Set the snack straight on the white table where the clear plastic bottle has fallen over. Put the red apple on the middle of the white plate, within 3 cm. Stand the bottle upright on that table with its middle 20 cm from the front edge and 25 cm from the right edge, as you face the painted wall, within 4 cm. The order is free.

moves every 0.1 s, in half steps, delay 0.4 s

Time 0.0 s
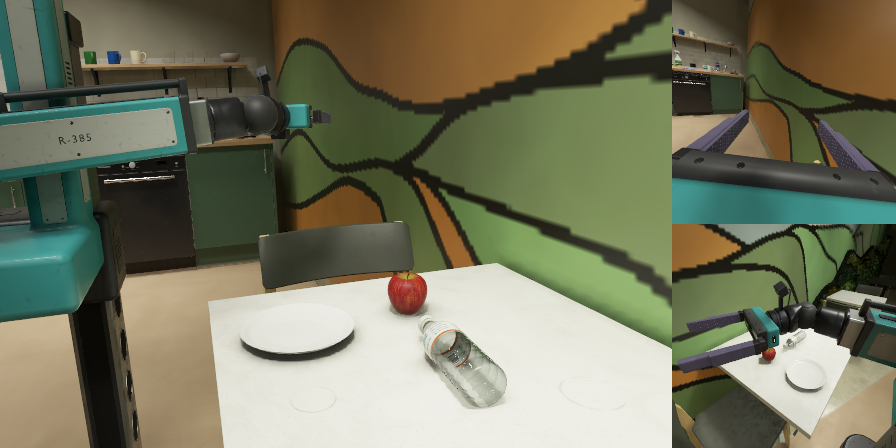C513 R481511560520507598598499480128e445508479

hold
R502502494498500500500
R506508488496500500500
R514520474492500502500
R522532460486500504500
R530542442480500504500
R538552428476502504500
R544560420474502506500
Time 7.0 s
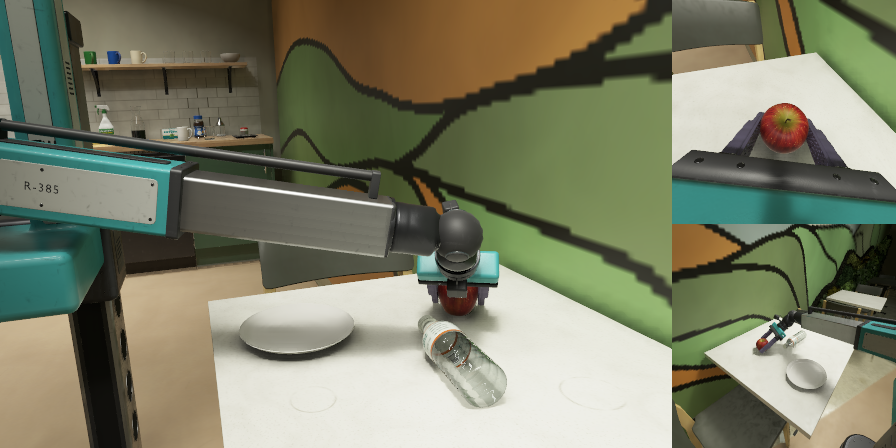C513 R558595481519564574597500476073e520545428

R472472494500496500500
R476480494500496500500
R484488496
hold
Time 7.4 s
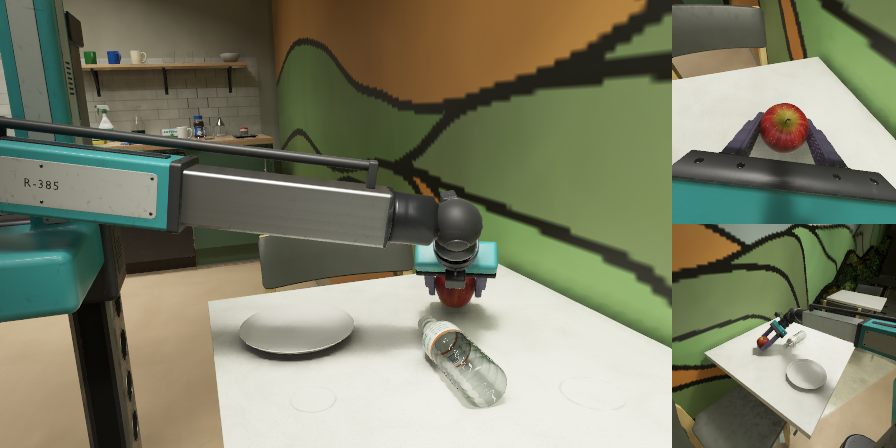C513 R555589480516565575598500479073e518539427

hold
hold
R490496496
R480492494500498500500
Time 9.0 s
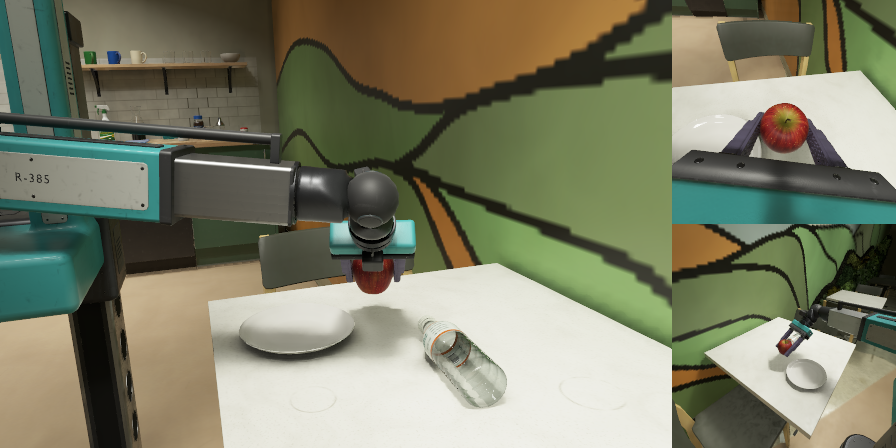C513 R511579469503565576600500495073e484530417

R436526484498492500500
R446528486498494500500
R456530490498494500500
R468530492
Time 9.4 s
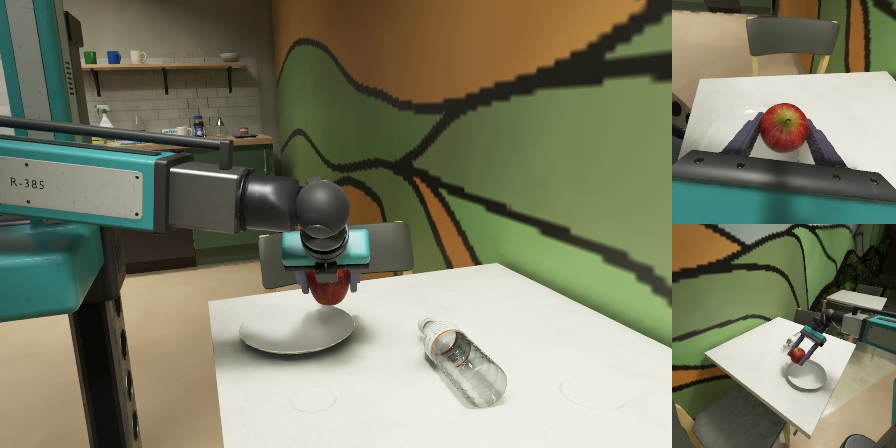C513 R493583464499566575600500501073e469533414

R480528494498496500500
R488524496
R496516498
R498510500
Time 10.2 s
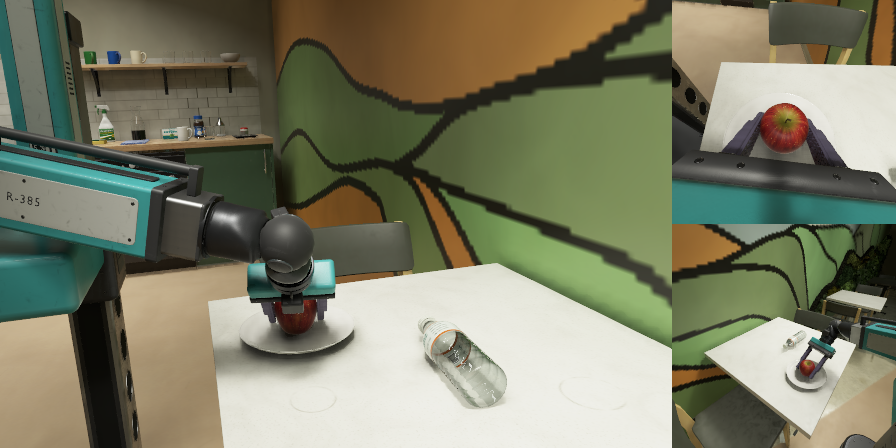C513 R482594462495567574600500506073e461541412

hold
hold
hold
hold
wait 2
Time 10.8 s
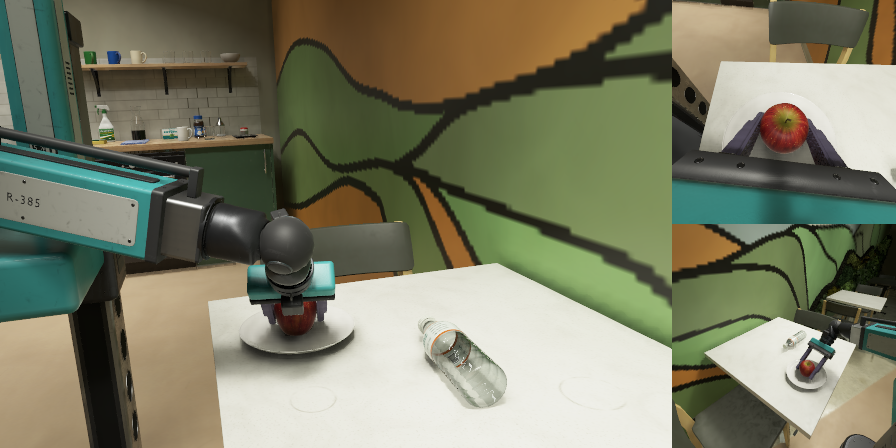C513 R482594462495567574600500506085e461541413

hold
R500492492500500498520
R502484484500500496500
R506470470498500490500
R510456458498500486500
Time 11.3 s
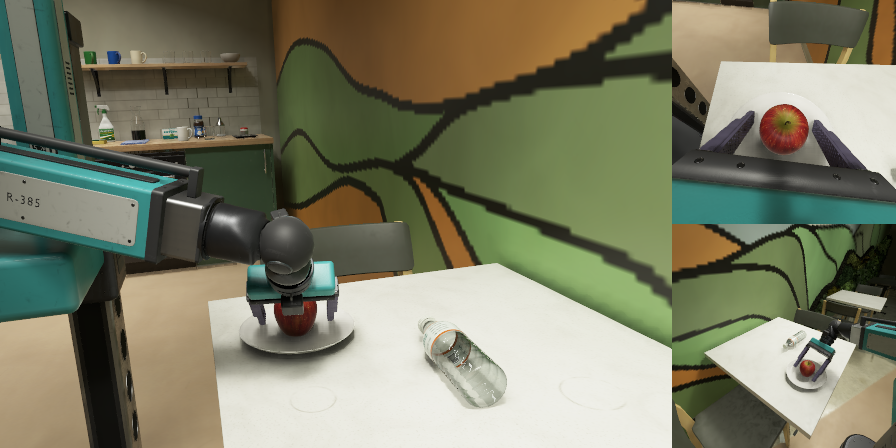C513 R482594462495568574600500506108e461541413

R522442444496502478500
R534438438492504472500
R548444440490504470500
R560452448488506468500
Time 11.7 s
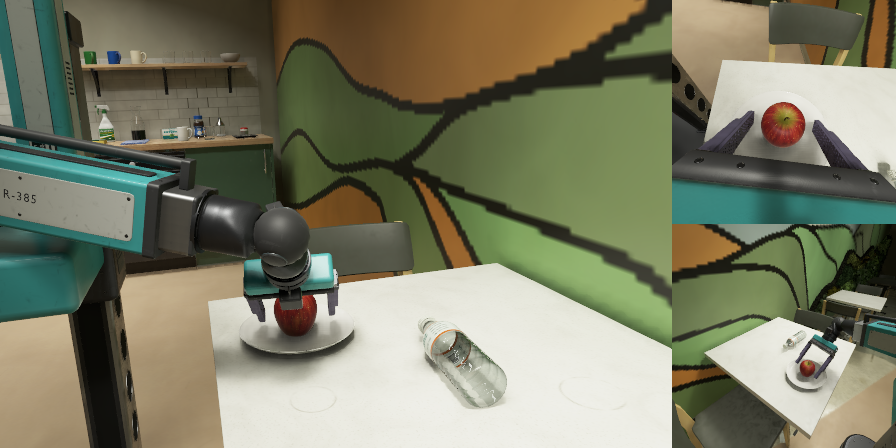C513 R483588456500568573600493506128e459535408

R570464460484506468500
R570472470480508468500
R572480478478510470500
R570484484476510472500
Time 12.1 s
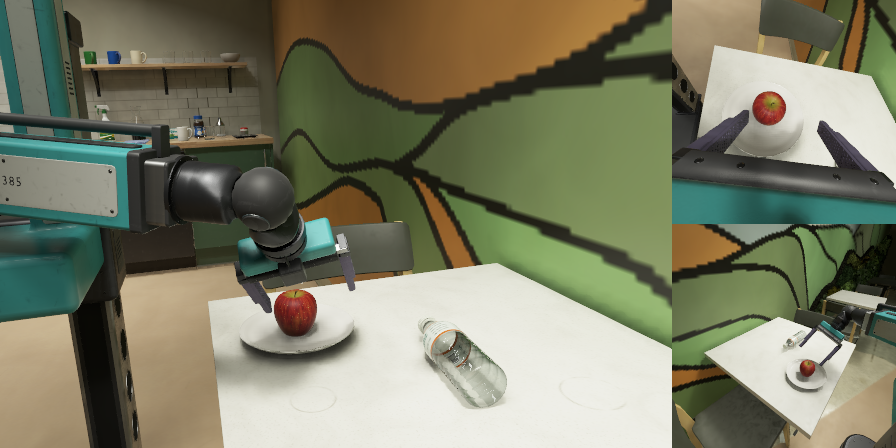C513 R493576444517571568596472505128e456524401

R566490486474510476500
R562494486472512478500
R556494488470512480500
R550496490468512482500
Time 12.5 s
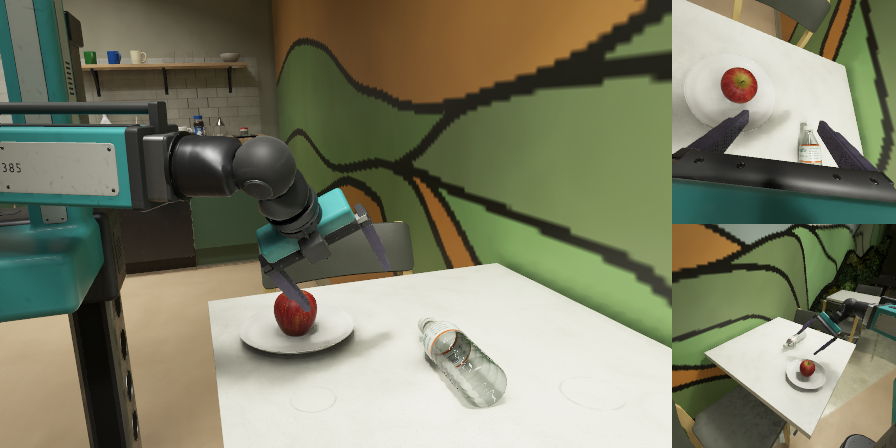C513 R508571439537575555588453505128e457518405

R546498490468510484500
R544498492466510486500
R538500494464510488500
R534502496464510492500
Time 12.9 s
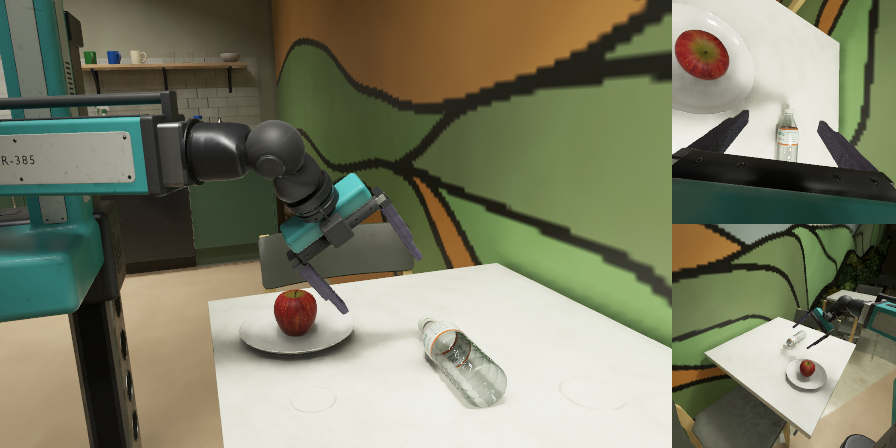C513 R520570436552578535581442510128e459515414

R530504496464510496500
R528506494464510498500
R526506494464510502500
R524508494464510504500
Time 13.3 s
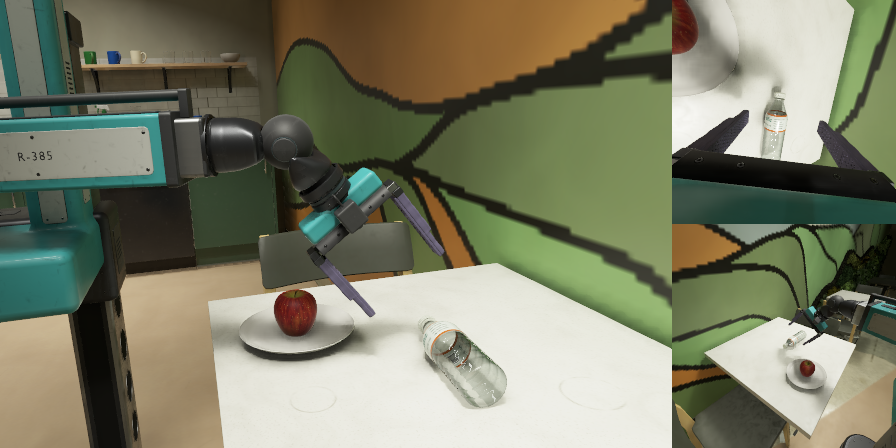C513 R528570435560579511577439520128e461515427

R522508494464512506500
R518508496466514508500
R516506498468514512500
R514508498468514516500
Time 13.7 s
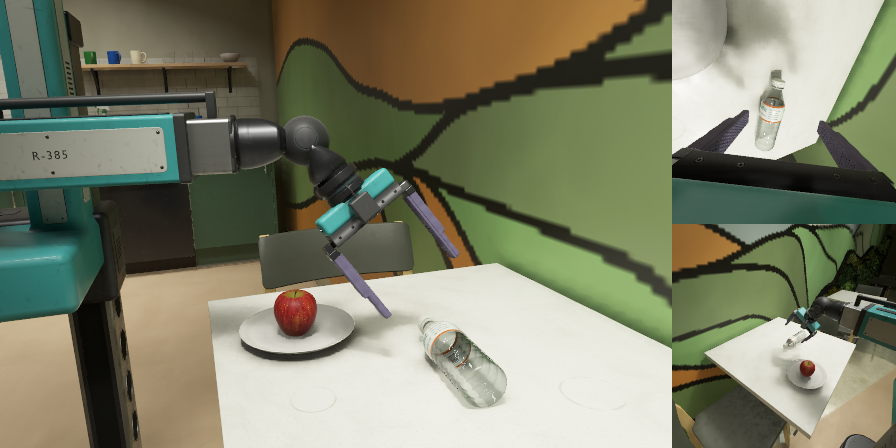C513 R534571434560579489578445529128e466515437

R512508500470514518500
R510510502472514520500
R506510502472516520500
R504508502474516522500
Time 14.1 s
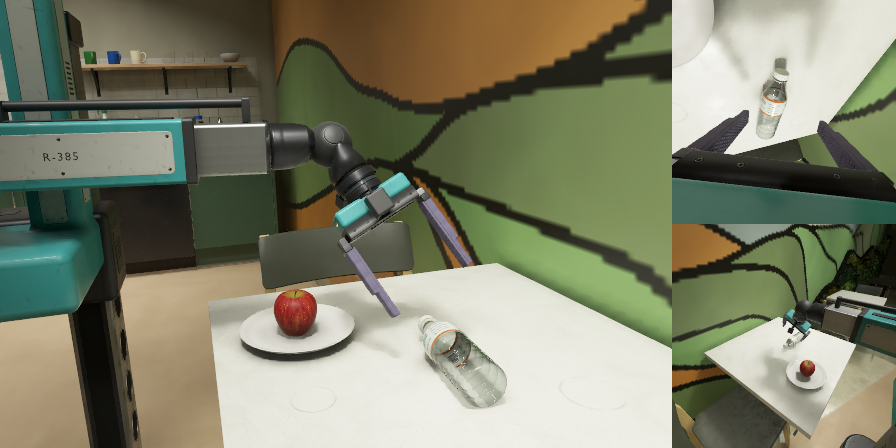C513 R538573433550577461586461533128e478518455

R504506504478516522500
R504506504482514522500
R502506504486512518500
R502506502488510514500
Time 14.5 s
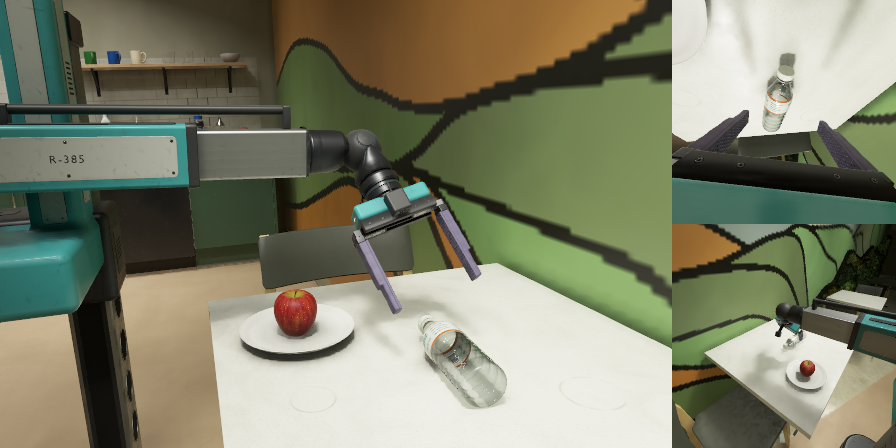C513 R539575434533573441594481529128e492523468

R502504500492506510500
R502502500496504506500
hold
hold
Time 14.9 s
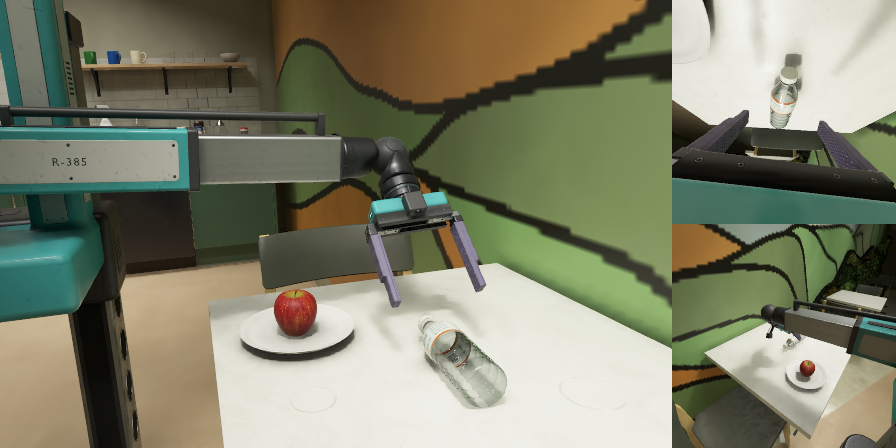C513 R540576435518569430598497521128e504526476

hold
R500506496
R502514488
R504526478
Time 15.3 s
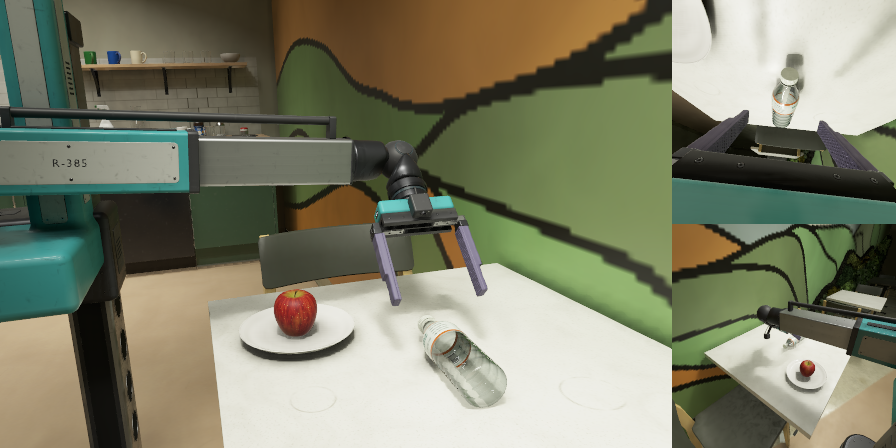C513 R540577435515568428598500520128e506527477

R506538468
R506548462
R506552458
R506548462
R506542466500500500464
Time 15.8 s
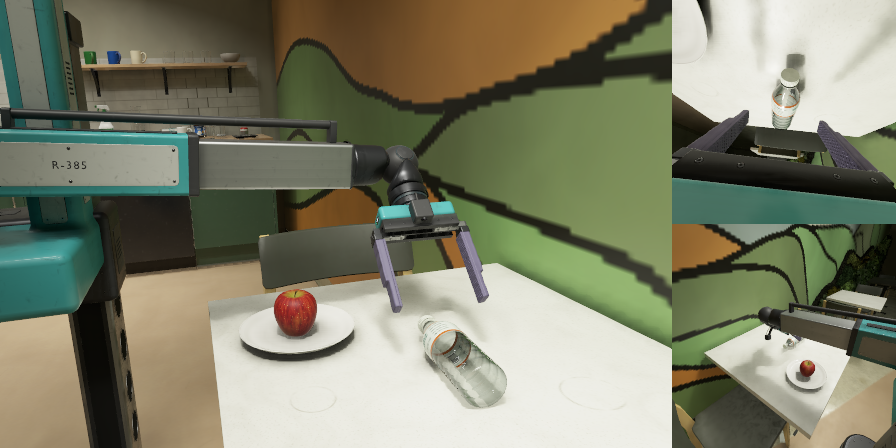C513 R541580432515568428598500520128e507530475

R506532474
R504526480500500500460
R502518486500500500460
R502510492500500500460
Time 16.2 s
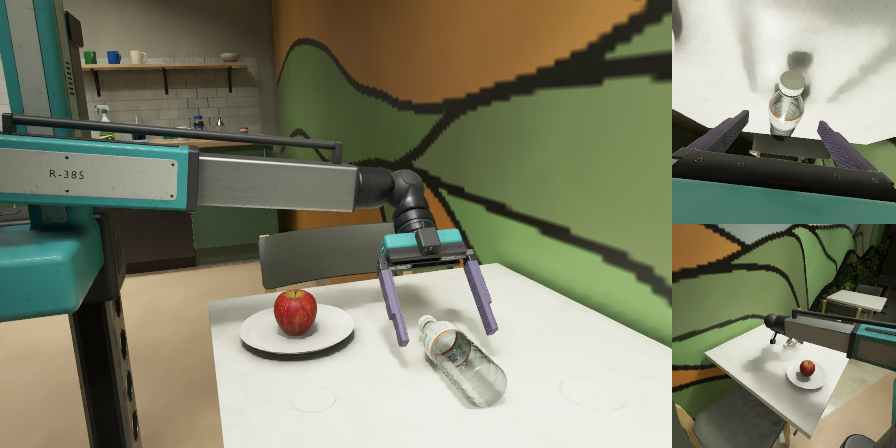C513 R542590424515568428598500520128e508539467

R502504496500500500471
hold
R500500500500500500467
hold
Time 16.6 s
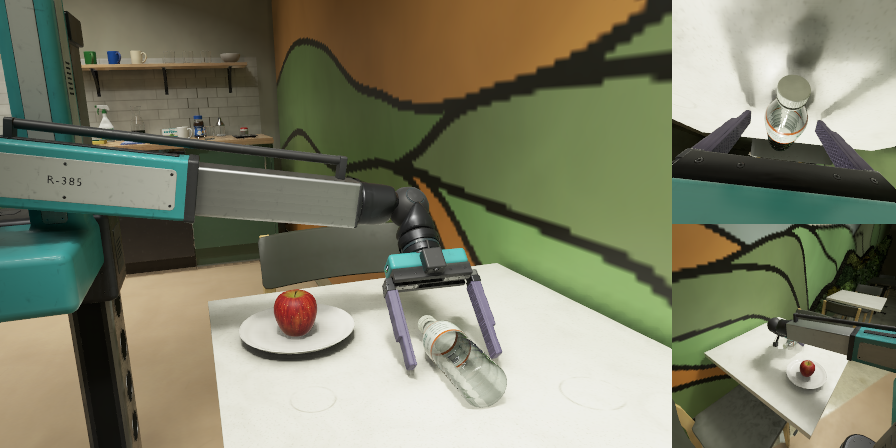C513 R543596420514568428598500520109e509544464

hold
hold
hold
hold
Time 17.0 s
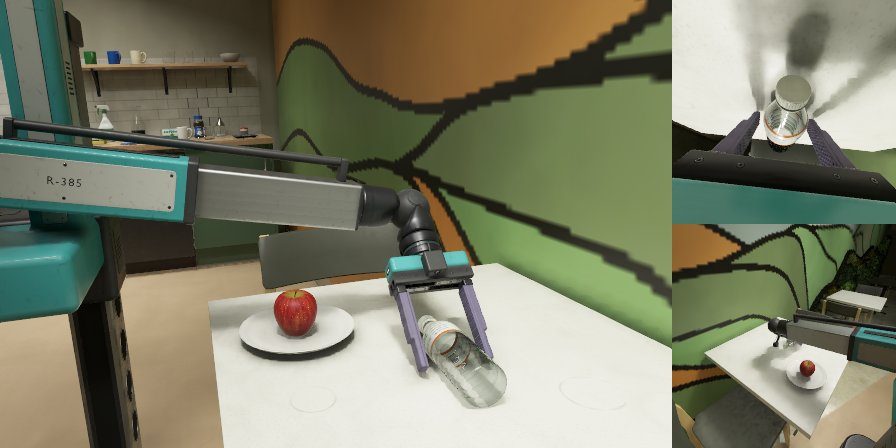C513 R543596419514568428598500519073e509544463

R498490498502500498496
R498478498502498496500
R496462496506498490500
R496454494508498484500
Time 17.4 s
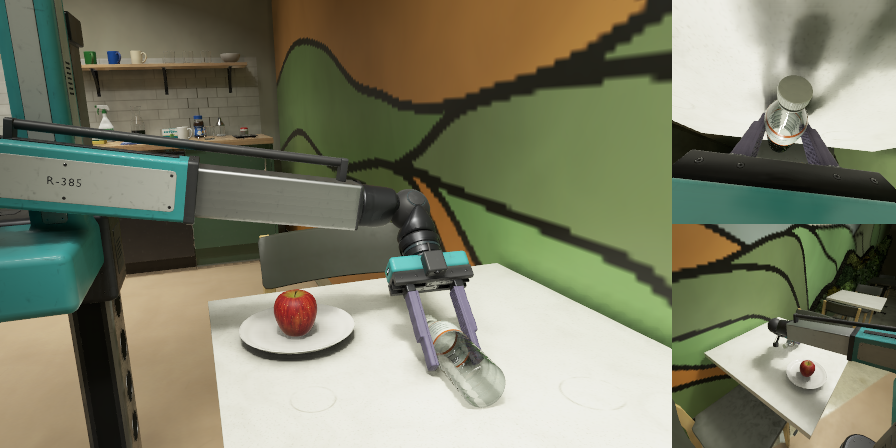C513 R543596419514568428598500519057e509544463

R494458492508498482500
R496468494508500482500
R496480496506500488500
R498488498504500492500
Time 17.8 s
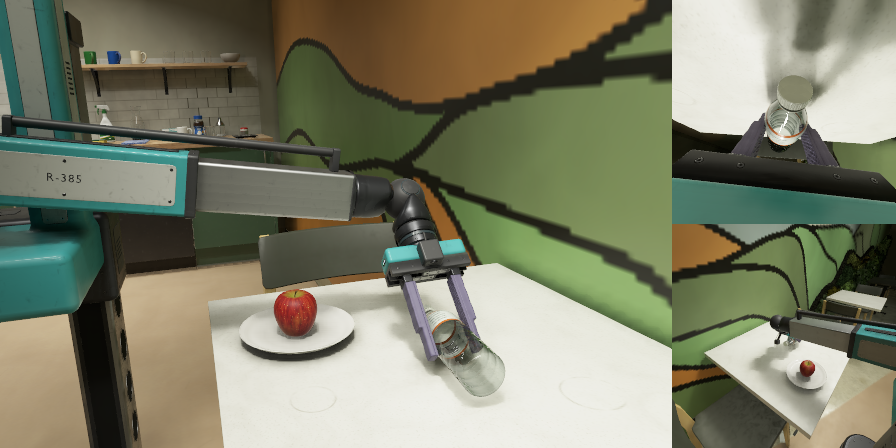C513 R542590418520570431598492520057e504537461

hold
hold
R500500498
hold
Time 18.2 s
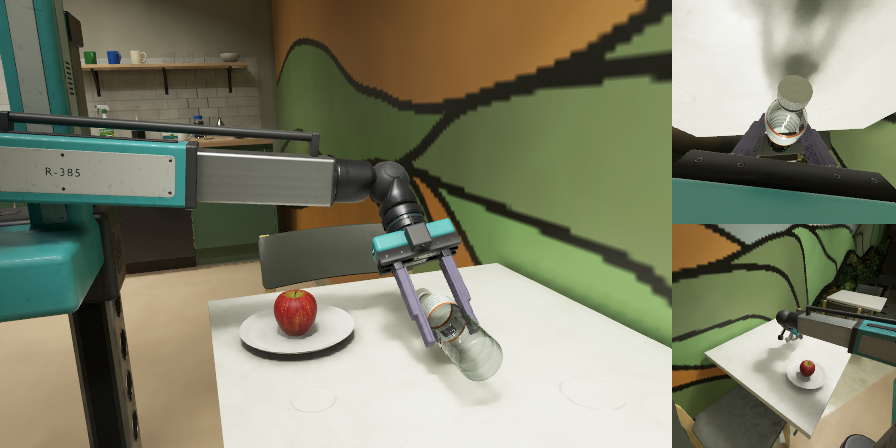C513 R542585418527571435596482520057e498532458

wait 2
R498498500502500498500
R498496498506498494500
R498492498510498488500
R498488496514498482500
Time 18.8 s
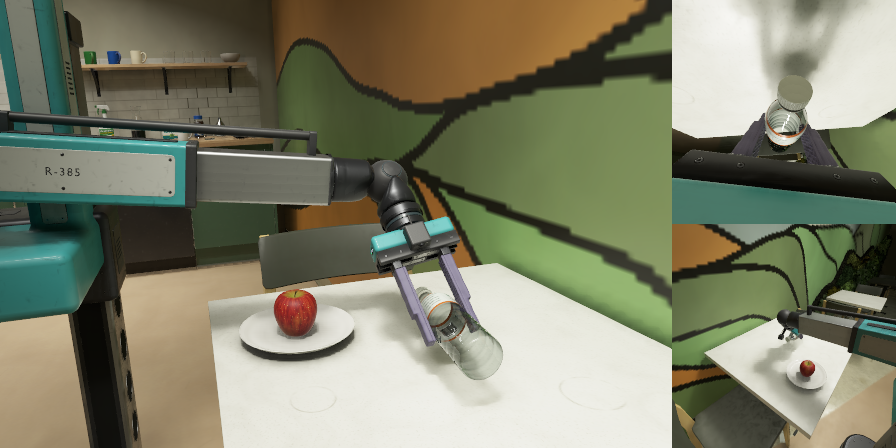C513 R542584417527571435596481520057e498532457

R496486496518498476500
R494484494522498472500
R492482494524500472500
R492480494528500474500
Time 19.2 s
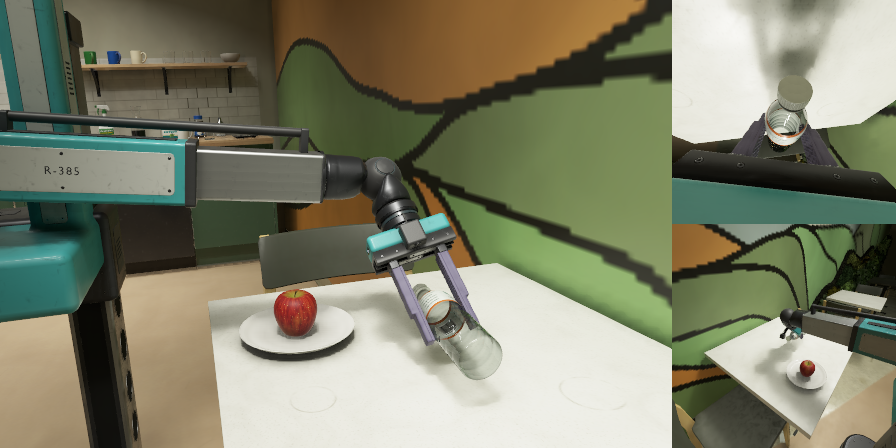C513 R541583417534572440594472520057e493530454

R492480496530500476500
R492480496530500476500
R490482496530500478500
R488482496532500482500
